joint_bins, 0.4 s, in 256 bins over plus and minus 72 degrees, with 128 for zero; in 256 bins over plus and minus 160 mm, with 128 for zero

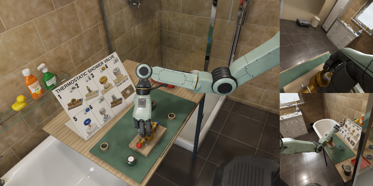R joints -16 41 63 38 -100 -81, 641 291 918, 0 0 -100, -26 97 0, 53, tips 20 20 149, 31 92 150, 8 92 150, -14 48 80. Torso joints 669. Camera 342 872 1691, 36 -67 -65, -91 -41 -9

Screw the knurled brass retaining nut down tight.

126 145 95 124 119 89 118 128 128 128 128 128 128 128 128 128 128 128 128 128
